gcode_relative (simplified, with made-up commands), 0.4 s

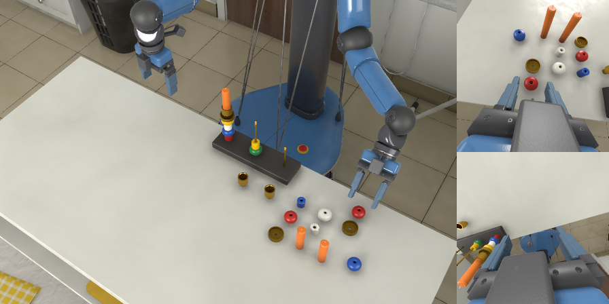R 638 2 206, 0 0 -100, 0 -100 0, 94. L 504 608 54, 70 10 -71, 13 -99 -1, 54. Camera 1276 889 1217, -44 -44 -78, -67 74 -4

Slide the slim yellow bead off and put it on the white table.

T2 G91 G1 X-5.0 Y-0.9 Z10.9
